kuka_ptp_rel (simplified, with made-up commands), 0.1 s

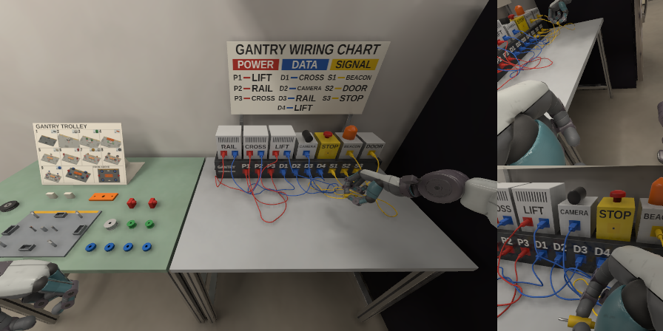R joints 115 83 -110 111 96 -24 29, 655 -369 117, 2 55 -84, 100 2 3, 0, tips 24 42 133, 28 69 136, 9 56 78. L joints 105 115 -97 134 122 -61 -49, 301 409 144, -22 -14 -97, -51 86 0, 12, tips 24 -35 133, 26 -81 136, 9 -54 93. Torso joints 477. Base. Head 0 37. Camera 205 0 603, 80 0 -60, 0 -100 0

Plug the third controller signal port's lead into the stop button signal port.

R: PTP_REL {A1 -0.35, A2 -0.17, A3 0.44, A4 1.13, A5 -10.14, A6 -0.96, A7 12.01}
